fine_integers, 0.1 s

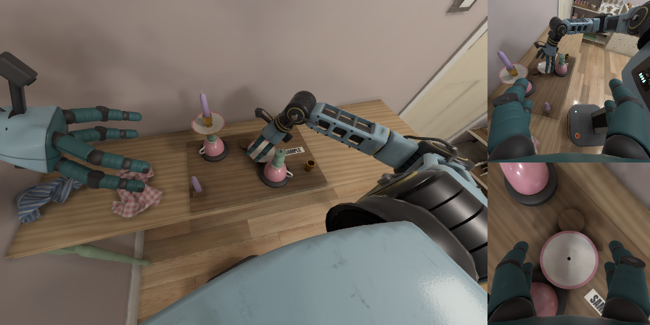R 465 -289 64, 36 24 -90, 54 -84 -1, 112, tips 19 -66 131, 19 66 131, -19 66 131, -19 -66 131. L 356 38 349, -10 -82 -56, -99 3 13, 112, tips 19 66 131, 19 -66 131, -19 -66 131, -19 66 131. Camera 116 -34 569, 50 -26 -83, -46 -89 0
46501,-28888,6356,-28175,-8316,-6403,11170,1858,-6622,13124,1857,6580,13100,-1857,6582,13130,-1857,-6644,13139,35551,3795,34867,16329,-15627,7236,11170,1858,6612,13103,1857,-6616,13100,-1857,-6616,13100,-1857,6616,13100

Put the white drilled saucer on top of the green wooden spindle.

47063,-28435,3976,-28181,-8322,-6439,11165,1858,-6372,13124,1857,6326,13103,-1857,6328,13133,-1857,-6392,13141,35564,3798,34863,16321,-15630,7248,11170,1858,6612,13103,1857,-6616,13100,-1857,-6616,13100,-1857,6616,13100
